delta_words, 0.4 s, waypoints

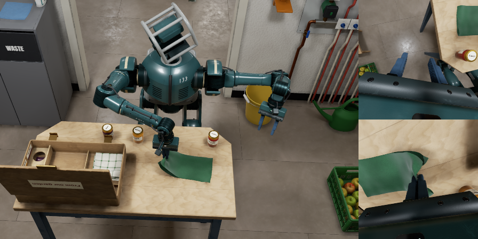R -15 1511 1098, 0 100 1, -99 0 13, 3. L 436 1405 1175, -17 93 -34, -90 0 45, 50. Base. Camera 1586, 2 75 66, 100 -3 0

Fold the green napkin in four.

R right 2 up 7 tipaway 0 close 3 L right 0 B500500500
